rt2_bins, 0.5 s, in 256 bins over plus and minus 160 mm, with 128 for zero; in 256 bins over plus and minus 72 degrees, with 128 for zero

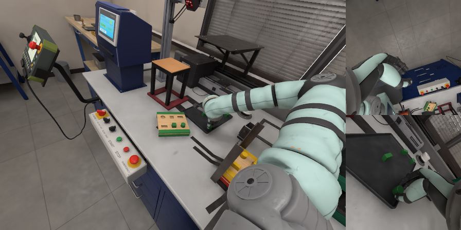R 349 -591 28, 0 0 -100, -4 -100 0, 19, tips 13 24 104, 20 55 105, 5 55 105. L 400 480 420, 43 -81 -41, 20 -36 91, 21, tips 13 -23 104, 21 -56 105, 6 -56 105. Base. Head -43 32. Camera 170 -61 499, 49 -58 -65, -67 -73 15

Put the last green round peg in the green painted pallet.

0 140 140 175 128 128 131 249 129 132 127 127 127 127 128 127 127 128 128 128 128 128 128 190 128 128 128 128 128 128 128 128 128 128 128 128 128 128
